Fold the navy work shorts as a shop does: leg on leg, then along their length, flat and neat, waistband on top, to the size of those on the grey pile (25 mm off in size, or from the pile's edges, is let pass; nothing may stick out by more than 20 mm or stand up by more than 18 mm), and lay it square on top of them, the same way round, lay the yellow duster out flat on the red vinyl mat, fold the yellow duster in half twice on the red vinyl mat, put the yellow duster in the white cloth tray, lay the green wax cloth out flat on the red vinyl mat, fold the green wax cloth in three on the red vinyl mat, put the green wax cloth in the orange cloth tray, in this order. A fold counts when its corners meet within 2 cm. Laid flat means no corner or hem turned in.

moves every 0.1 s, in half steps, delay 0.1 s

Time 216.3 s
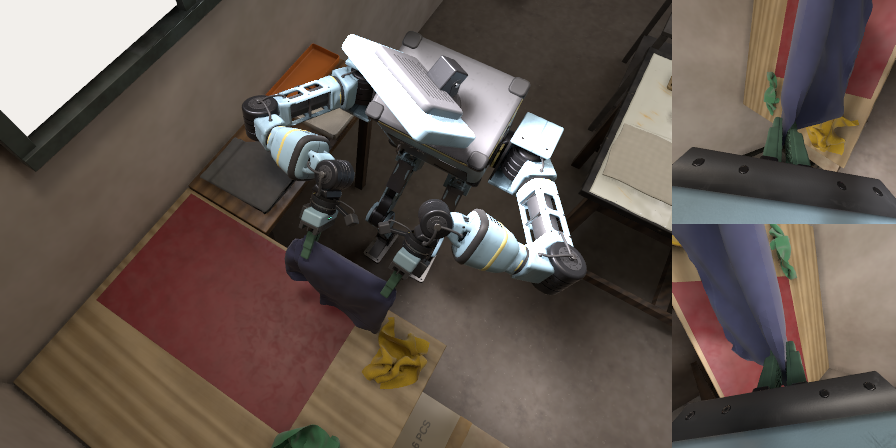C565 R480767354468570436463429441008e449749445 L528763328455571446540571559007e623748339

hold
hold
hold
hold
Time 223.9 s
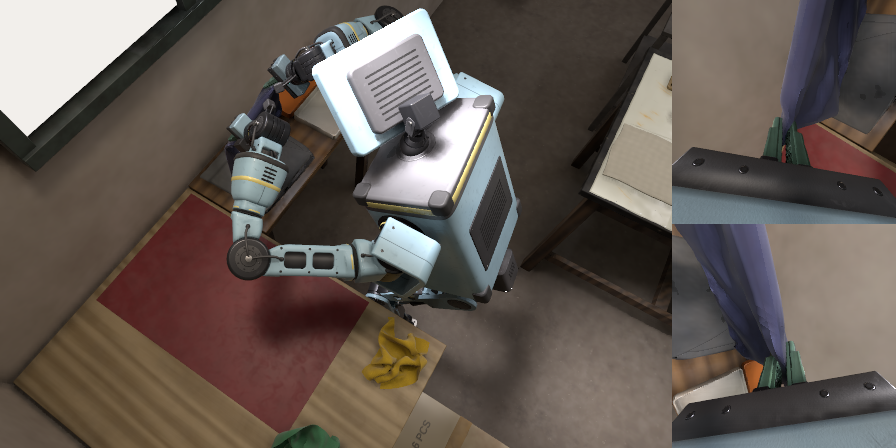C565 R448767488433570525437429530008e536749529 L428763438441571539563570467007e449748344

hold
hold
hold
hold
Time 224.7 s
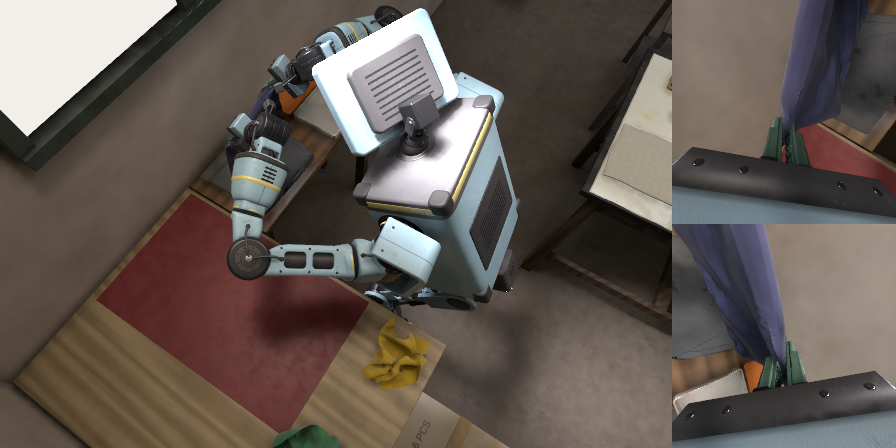C565 R448767488433570525437429530008e536749529 L428763438441571539563570467007e449748344

hold
hold
hold
hold
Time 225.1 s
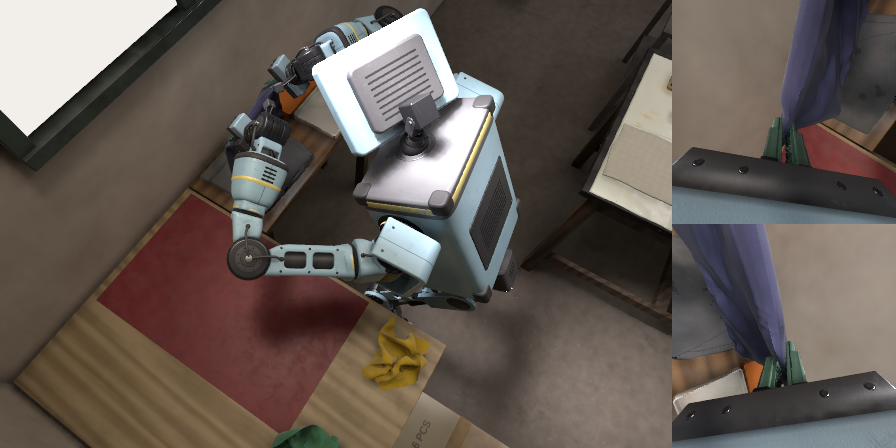C565 R448767488433570525437429530008e536749529 L428763438441571539563570467007e449748344

hold
hold
hold
hold
hold
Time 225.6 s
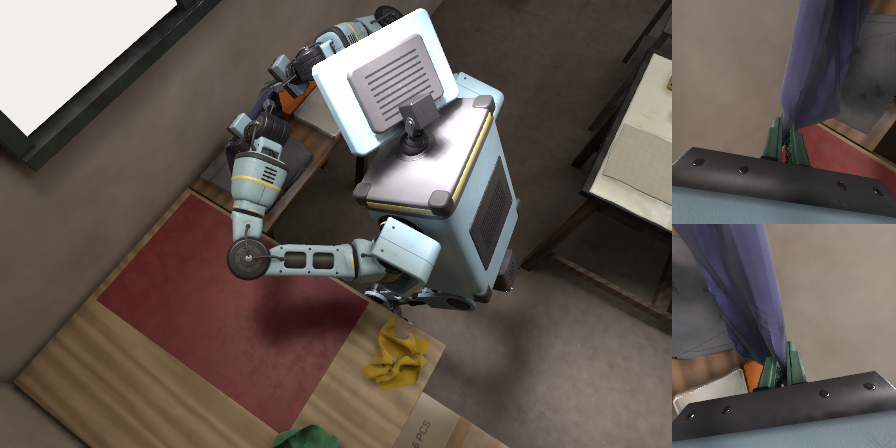C565 R448767488433570525437429530008e536749529 L428763438441571539563570467007e449748344

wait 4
R494500503 L491500504
R486502508500502500500 L481500510500502500500
R476502514500504500500 L472502514
R468502516 L464504519500504500500
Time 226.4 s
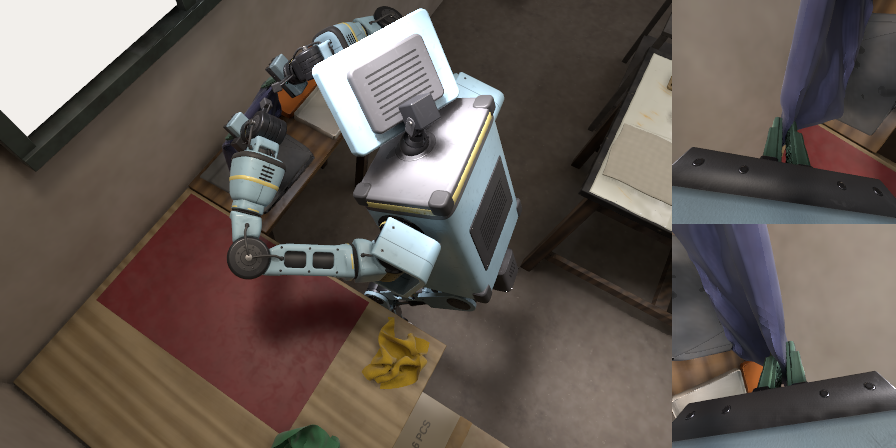C565 R446768489433570525437429531008e535749528 L425764439441571539563570467007e449749345

R465502517500504500500 L461504521
R467502518 L461502520499504502500
R467502518500504500500 L461502520
R467502518 L461502521502504501500
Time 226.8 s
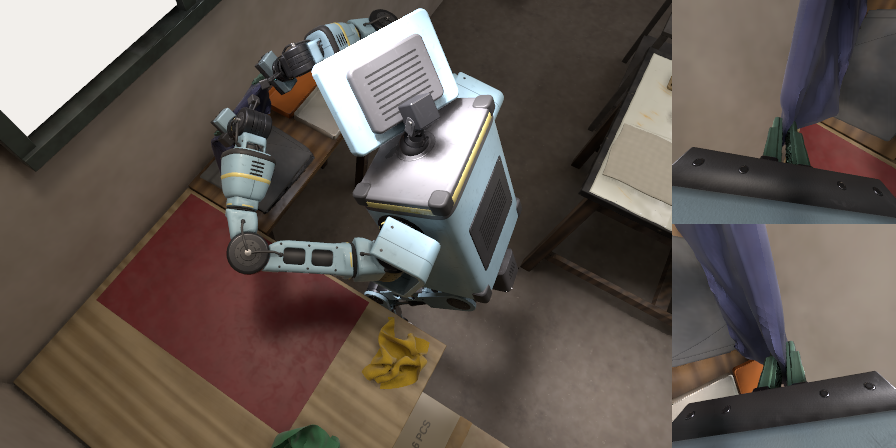C565 R438768493434570527437429532008e532750526 L416764444442571540562570464007e448750348

R467502518499504502500 L461504520502504501500
R469502519499504502500 L460504519499504502500
R468502516500504500500 L461504520499504502500
R467502518500504500500 L460502519
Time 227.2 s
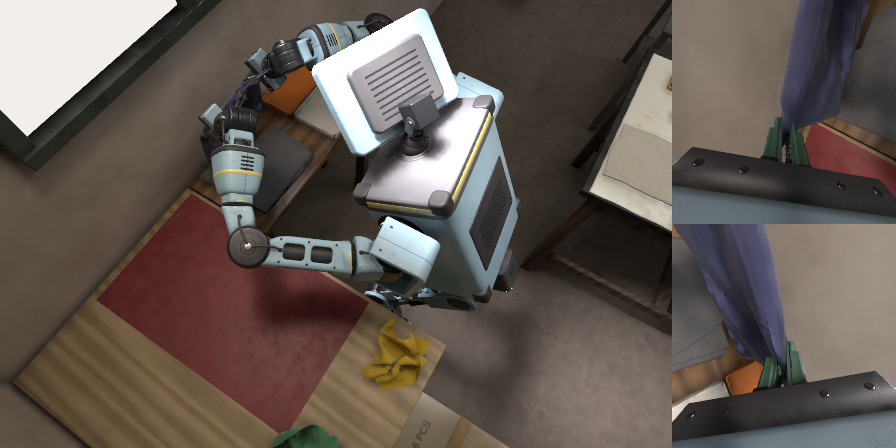C565 R431769497435571529438429534008e529750523 L408765448443571542561570463007e448751352

R467502518 L460502519500504500500e502496522
R467502518499504502500 L460502519
R467502518 L461502520501504503500
R467504518500504500500 L464504519
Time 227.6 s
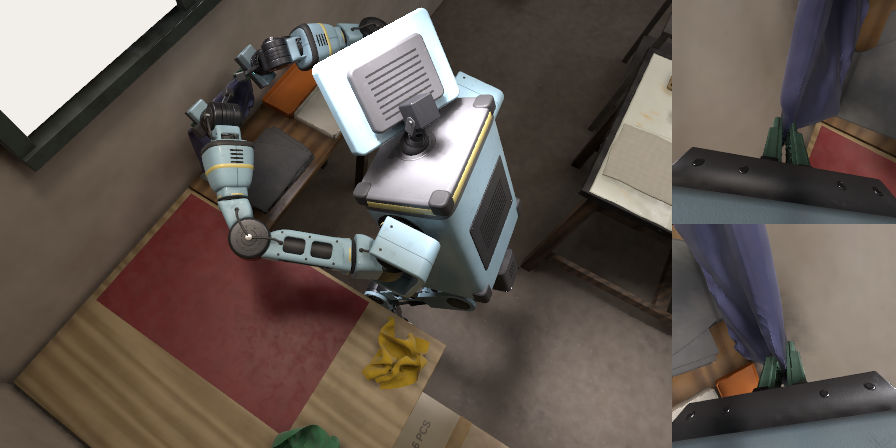C565 R423770501436571530439429536008e525751519 L399766453444571543560570461007e448751358

R473500515 L471500516
R483500509 L478500511500502500500
R493498505 L490500506
hold
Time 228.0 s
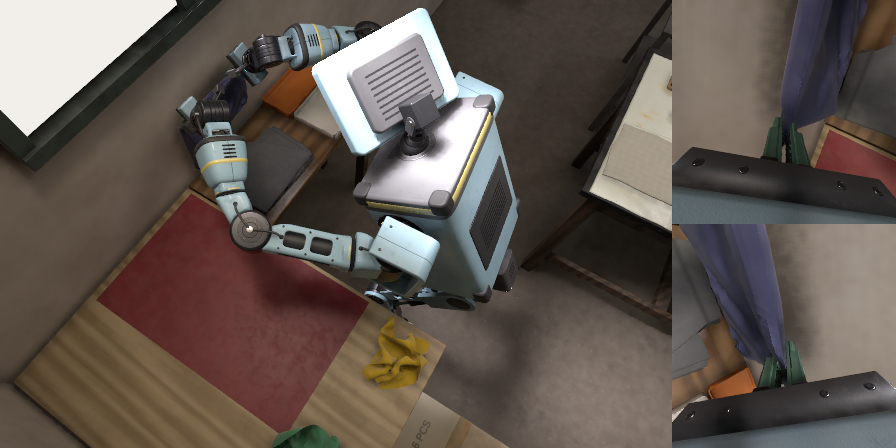C565 R418770504437571531439430537008e522751516 L393767456445571544559570460007e449752363

hold
R502500501500502500500
R502500501
hold
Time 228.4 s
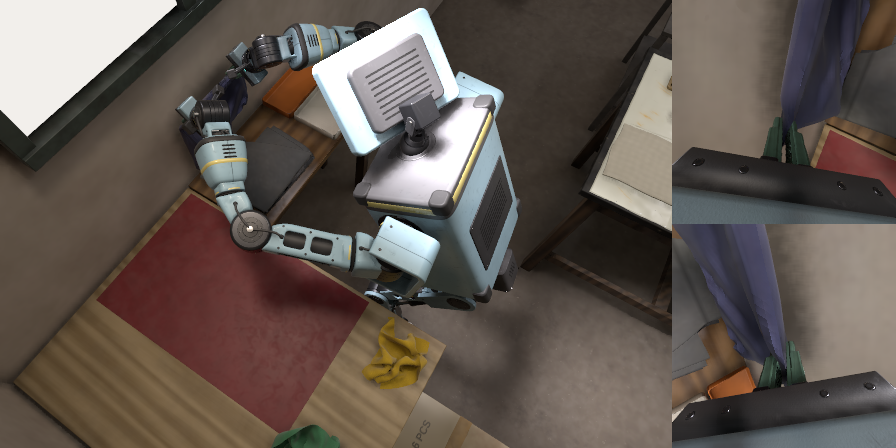C565 R418770504437571531440430537008e522751515 L393767456445571544559570461007e449752363

hold
hold
hold
hold
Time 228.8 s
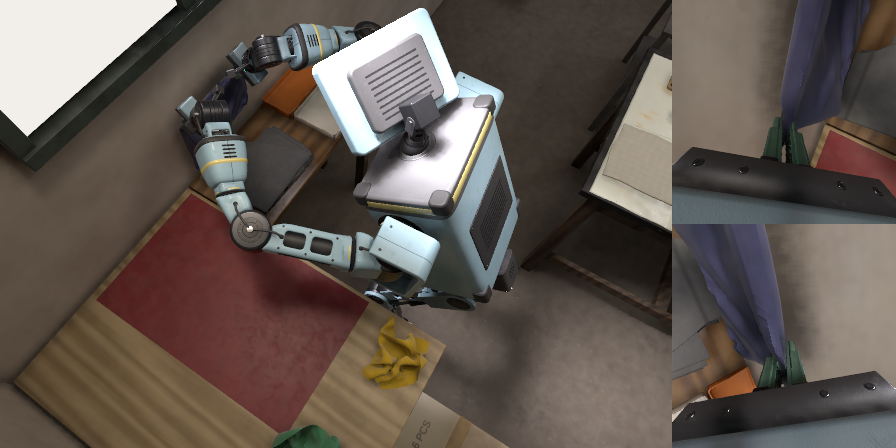C565 R418770504437571532440430537008e522751515 L393767456445571544559570461007e449752363

hold
R500506500 L500506500
R500516500 L500514500
R500526500e505510507 L500526500499500502500
R500532500 L501532498e497512494
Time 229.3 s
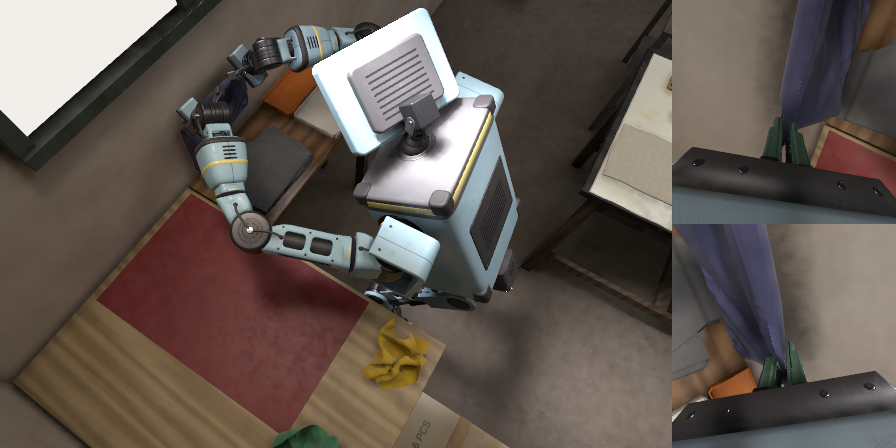C565 R418773504437571531440430537008e522752515 L393769456445571544559571461007e449753363

R501534498501500503500 L501536498
R502528497 L503526499501500503500
R509542496502500501500 L510544494499500502500
R511528492503500504500 L515528490503500504500
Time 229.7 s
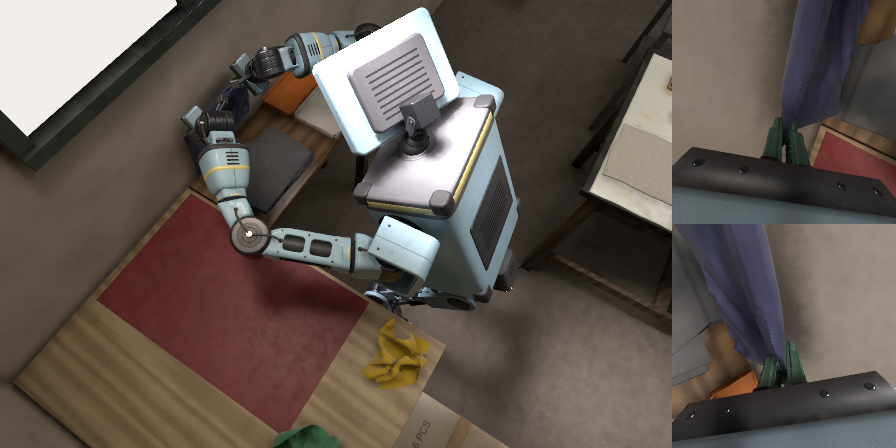C565 R418781503436570532440429537008e523754517 L393777456444570544558571460007e448756361

R518526487503500506500 L518526487504500505500
R521526487503500506500 L519526486503500506500
R518526489503500504500 L518528487503500506500
R515528490504500505500 L515530490503500506500
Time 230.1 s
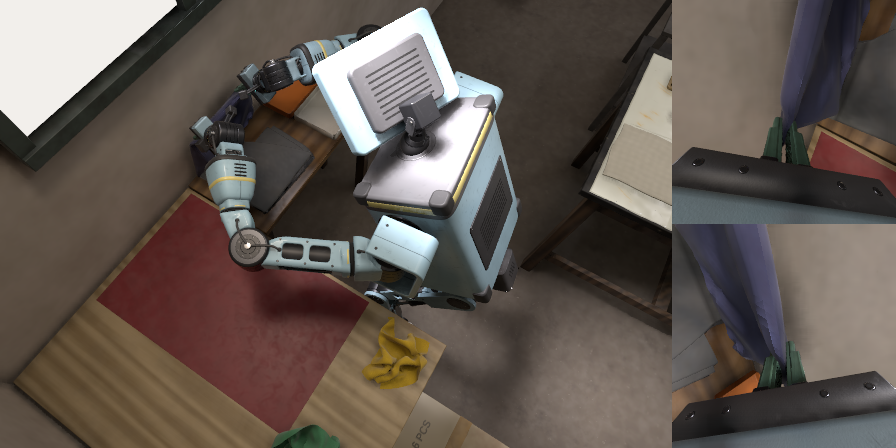C565 R422786501433566534443425535008e525758520 L397783453441567545555574462007e448761355

R515530490503500506500 L512530491503502506500
R514528492503500506500 L513530489503502506500
R510522494503500506500 L511524492504500505500
R507516495 L507518495503500504500
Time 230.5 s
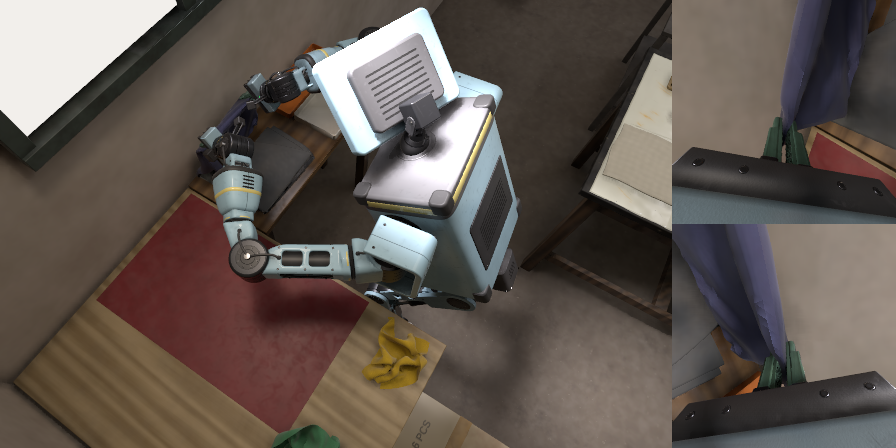C565 R425793499430562535446422532008e527762523 L400790451438563548552578464007e447766350

R504506497501500503500
L501502498
hold
hold
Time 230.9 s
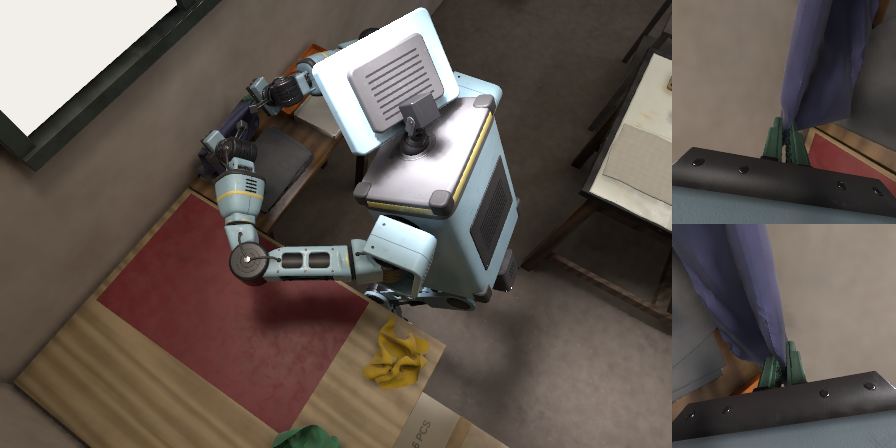C565 R426794498429561536448421532008e528764523 L401791450438562548551579465007e448767348

hold
hold
hold
hold
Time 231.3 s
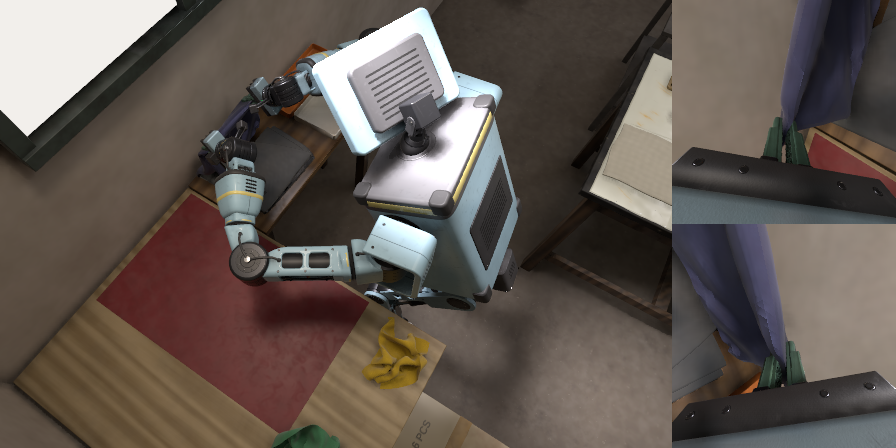C565 R426794498429561536448421532008e528764523 L401791450438562548551579465007e448767348

hold
R506506497 L506506497501500503500
R515512494501502503500 L516512493503500504500e501502487
R522518489504502505500 L524518486503500504500
R529520484504500505500 L527516481503498506500
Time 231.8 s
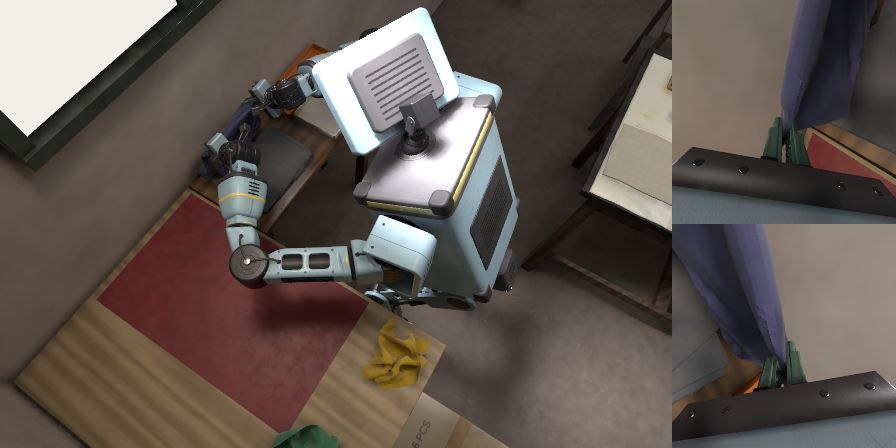C565 R428796498429560536449420532008e528765524 L403793449437560549550580466007e448768347

R534520480503500506500 L531522478503498506500
R534518480503500506500 L531518478503500506500
R531518481503500506500 L532518479503500506500
R530518480503500506500 L532518479503500506500
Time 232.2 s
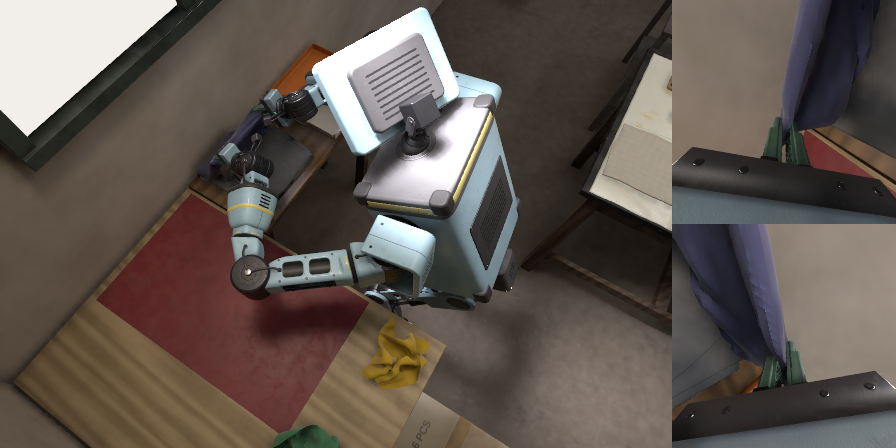C565 R435800493426556538452417529008e531768526 L410797445434556550546583468007e448771341

R529522482503500506500 L530522480503500506500
R529524482505502507500 L529526482505500507500
R526526482505502507500e500514500 L528528483505500507500
R526528482505500507500 L526530482505500507500e506520481
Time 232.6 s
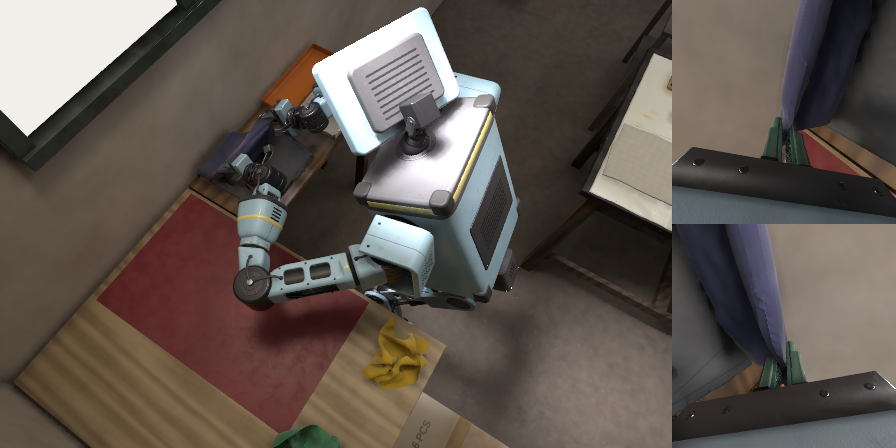C565 R442805489424551540457414527008e532772527 L417802441431551552542586471006e450776336

R525528484506500506500 L526530482503500506500
R525528484504500505500 L525528484503500506500
R523530483503500506500 L525530484505500507500
R525530484504500509500 L525532484505500507500
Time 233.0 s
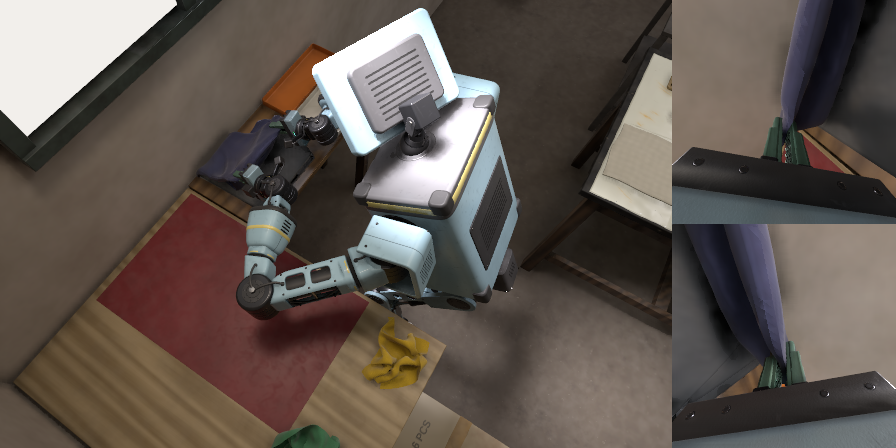C565 R447811485421546541461411524008e533776526 L423809437429546553538589474006e452781332

R523528483504500509500 L523532483504500509500
R523530483505500507500 L523532483504500509500
R522532485505500507500 L523532483505500507500
R522532485507500508500 L524532486507500508500
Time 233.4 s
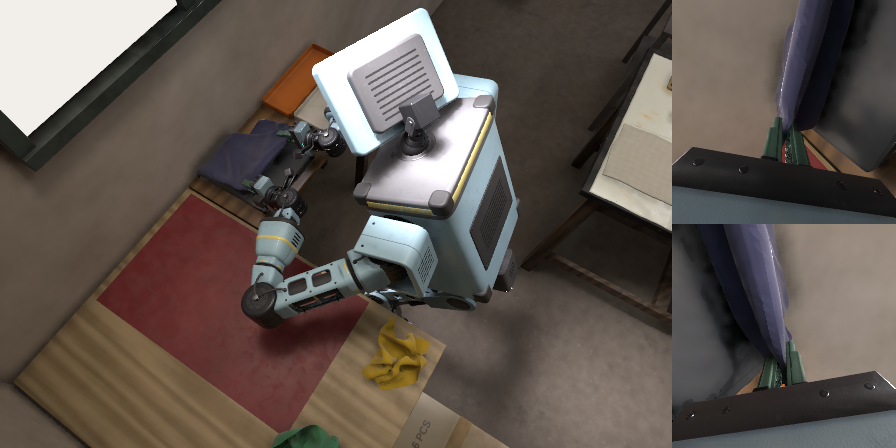C565 R452818482419539543466408521008e533782525 L428816433426540555532592477006e454787328

R524530486507500508500 L524532486506500510500
R524530486506500510500e499522490 L523532483506500510500
R524530486506500510500 L523530483506500510500
R522528485508500511500 L523530483508500511500
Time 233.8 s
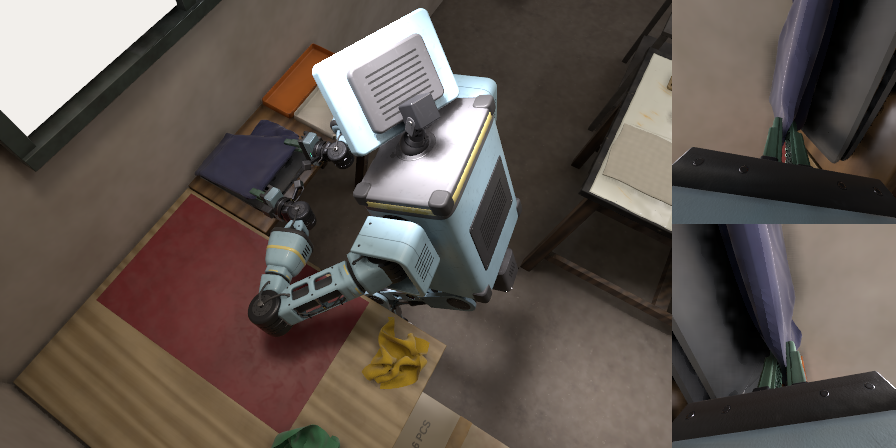C565 R457825479416532544473405516008e533788523 L433823430424532556526595481006e458794325

R525526484508500511500 L526528482508500511500e516524488
R526522482506500510500 L526524482506500510500
R524516486504500509500 L522518485504500509500
R519510490503500506500 L518512487503500506500
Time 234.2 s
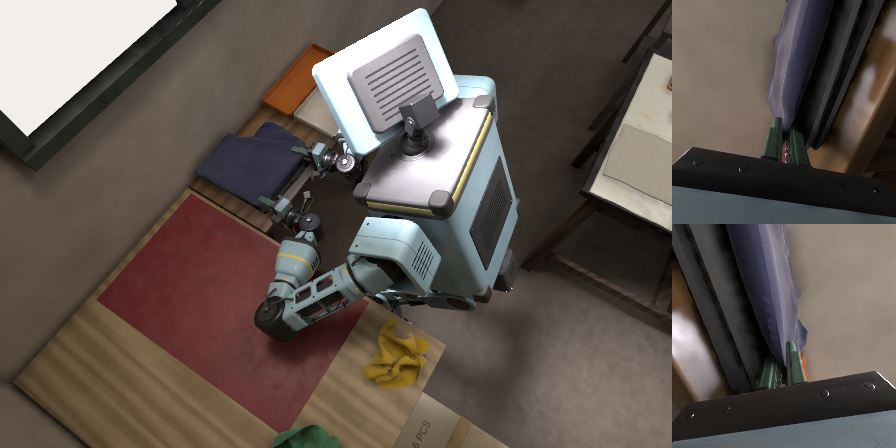C565 R463830475414523546481403512008e533794520 L438829427422523558519597486006e461799322

R513508493
hold
hold
hold
R506506497 L501498498
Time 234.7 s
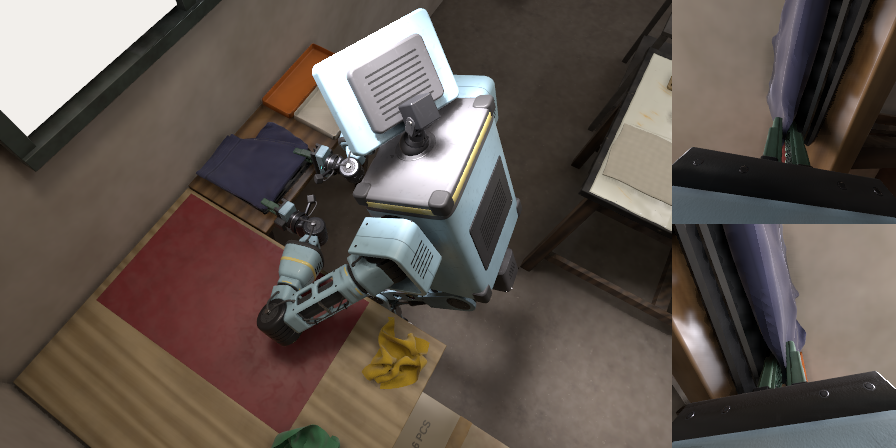C565 R464830474413519546483402510008e533796519 L440830426422521558517598487006e463801321

R508506493 L502498497
R512504491499500497500 L503496495501500503500
R511504488501500498500 L503496495
R510502490 L503496495501500503500
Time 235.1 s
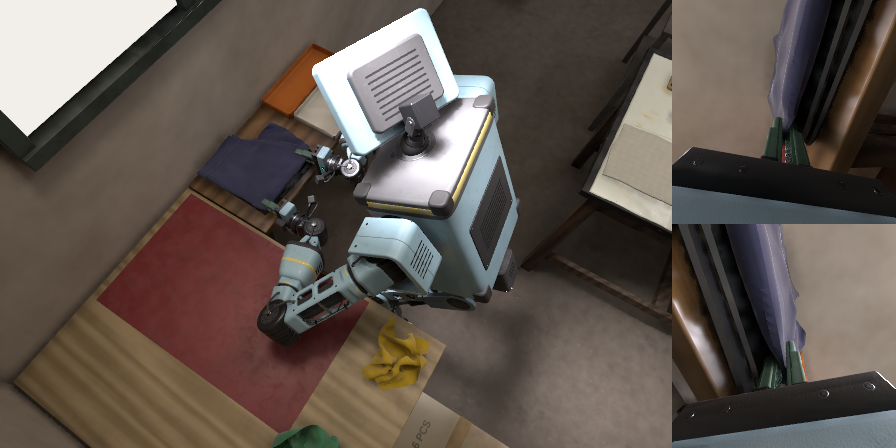C565 R465830473413519546483402510008e533796519 L441829425421521558516598487006e463801321

R508502493
R505502496 L501498498
hold
hold
R501500498499500497505 L500496500502498501503
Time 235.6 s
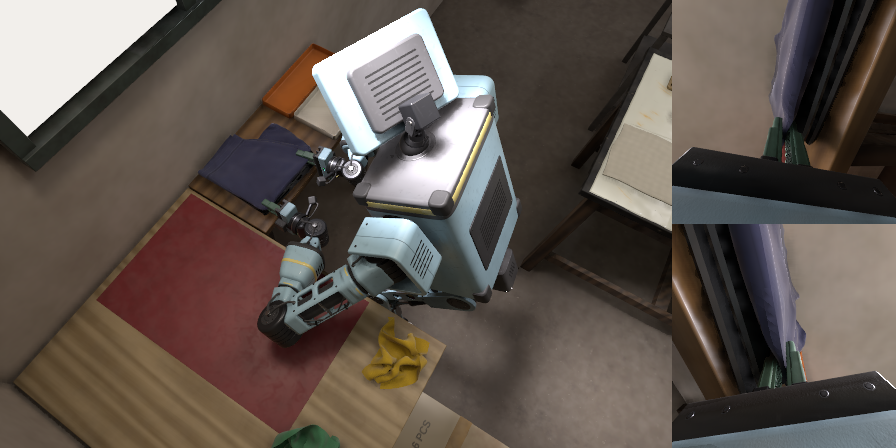C565 R466830472414519546483402509008e533797518 L441829424421520558515598487006e463801320

R501496498499500497512 L498494499502500501513
R501494498 L500492500500500500500
R501498498499498497511e496492503 L499492502500500500509
R500496500 L499492502500500500500
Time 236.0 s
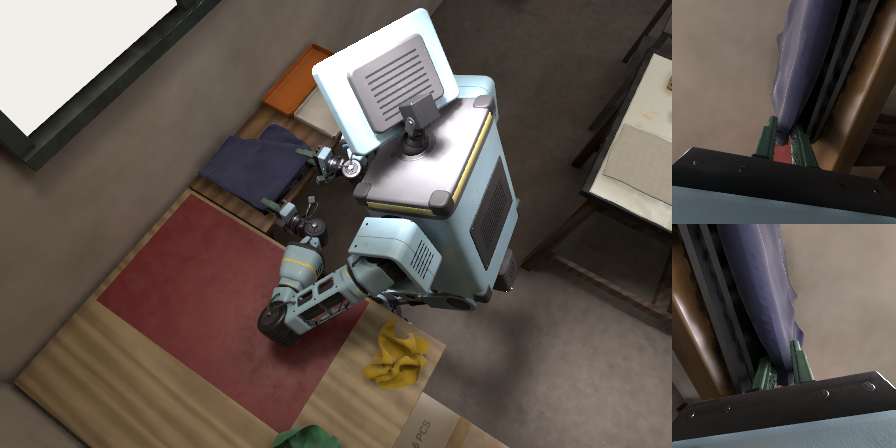C565 R466829472414519547483402509019e532796518 L441828424421519558515598488019e463801320

R501502498 L497494501
R501502498
R501502498 L500498500
R501502498498500499500
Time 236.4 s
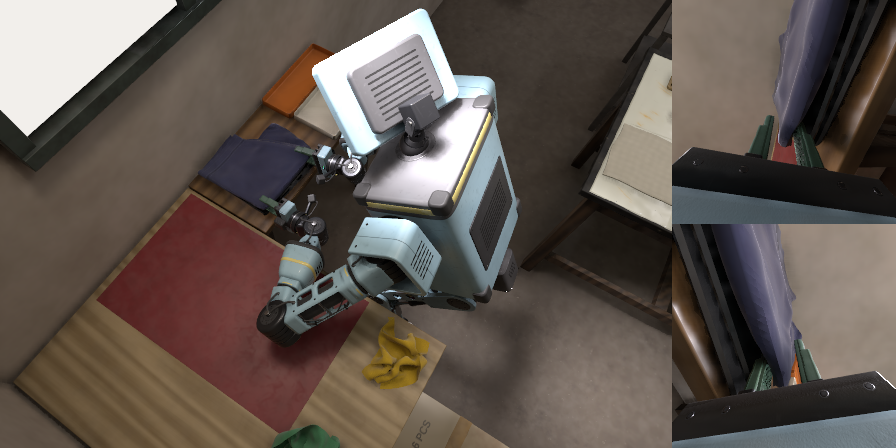C565 R466828472413519546483402509029e532795519 L440826425421519558515598488028e463800320

hold
hold
R507502495 L505500496
R515502490 L511500492500500500505
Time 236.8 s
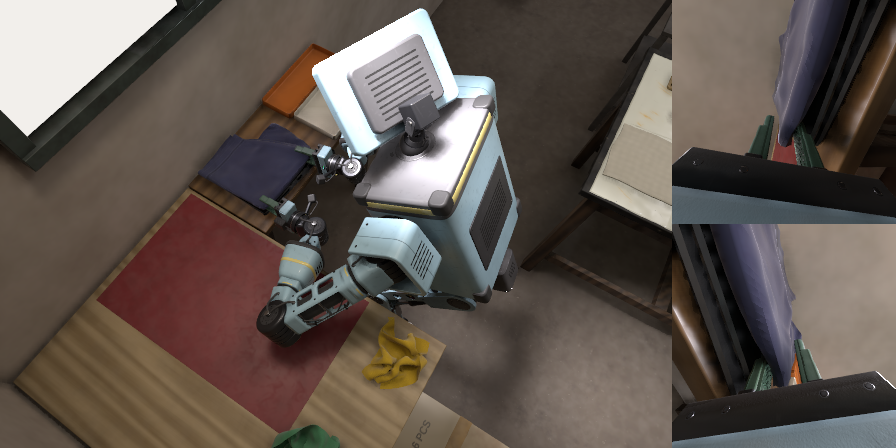C565 R466827472414519546483402509030e532795519 L441826424421519558515598488028e463800320

R525502484 L518500489
R530502480501500498505 L522500485
R532500479 L525500484e504498493
R533502477e503520490 L525500484
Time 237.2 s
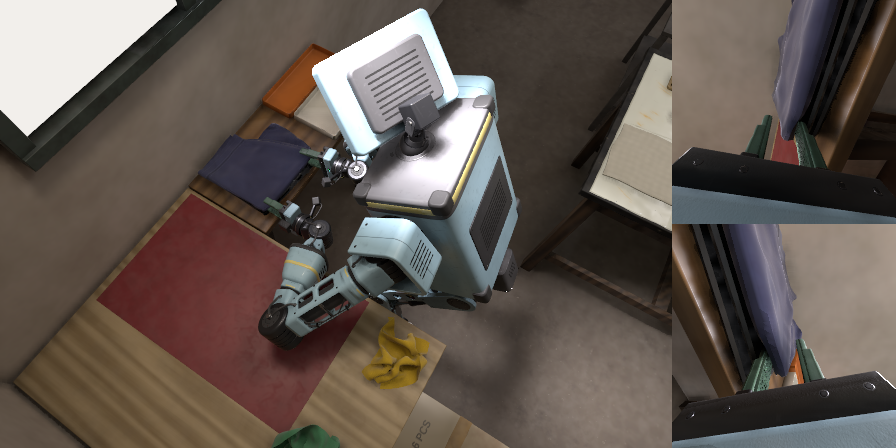C565 R471827469414520546483402509034e532797517 L445826422421519558515598488034e464801318

R532498479e512532491 L524498486
R529498482e517538491 L524500486
R524498486 L518498489
R518498489499500502503e508518493 L511498492
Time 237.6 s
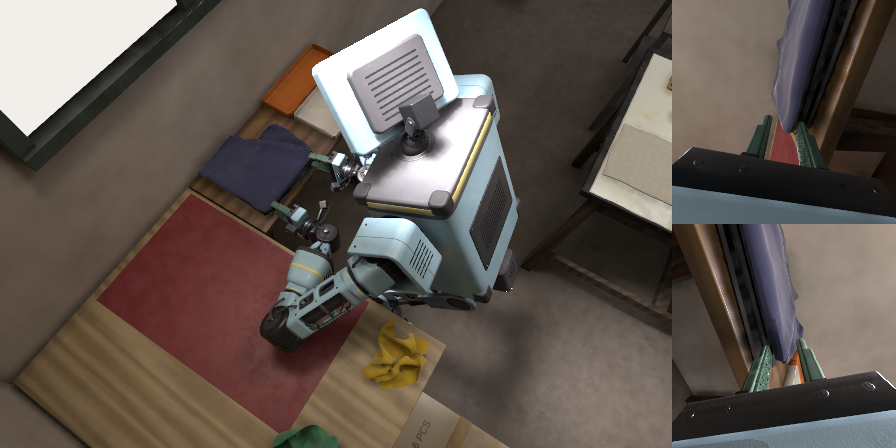C565 R478827465414520546482402509035e534803515 L450826419421519558515598488033e465801316

R508500493 L506500497
R503500499500500500497
R500500500
hold
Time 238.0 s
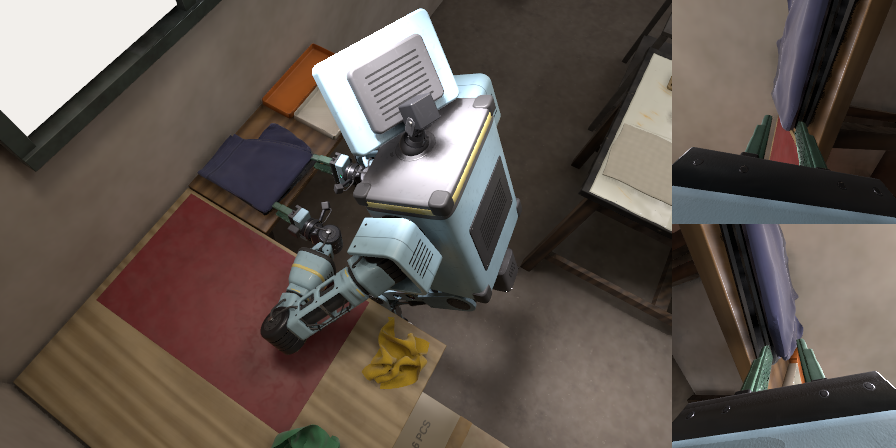C565 R480827464414520546482402510032e535806514 L451826418421519558515598488033e465801316

hold
hold
R496496503496500495503e508502507 L496496500497500494505
R494492506491498488508 L490494501493498487507
R492488509486496483500 L486490504487498482500
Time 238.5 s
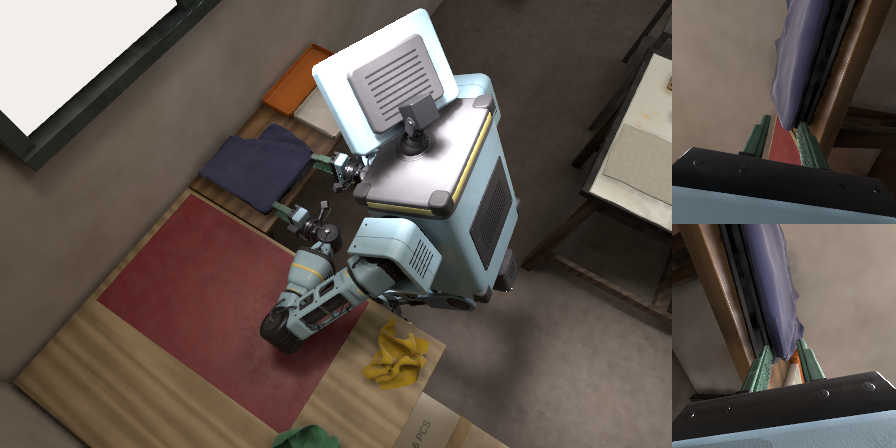C565 R480826464414523545480403512040e536806515 L451825418422523558518597486041e465801316

R488484509482494479505 L484488507483498477505
R488486509480494478500 L484488507484498475500
R490490510480494478505 L485492506485498473505
R491492509481494476500 L486496504483498472500
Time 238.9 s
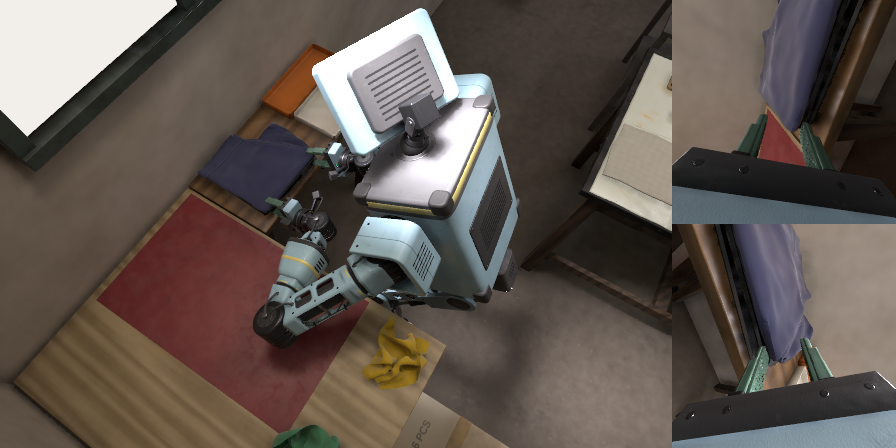C565 R477824466418542538464410523050e538802520 L447823419426542553535591476051e461795318

R492496507480494475504 L488500505482496474504
R493500505481496476500 L490504506482498474500
R493504505484500475504 L493506505483500472504
R493508505485502473500 L493506505483498472500e482472520
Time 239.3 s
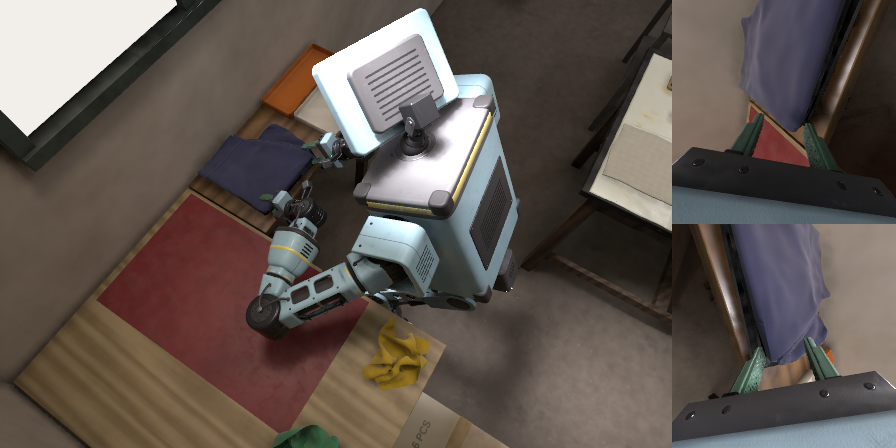C565 R476823467426562528447422534058e541799524 L445823420436562545552578466059e457790321

R493510505485502473504 L494508503482500474504
R494510506485502473500 L495510504482500474500
R495510504486504472503 L496512503484500475503
R496512503486504472500 L497514501484500475500
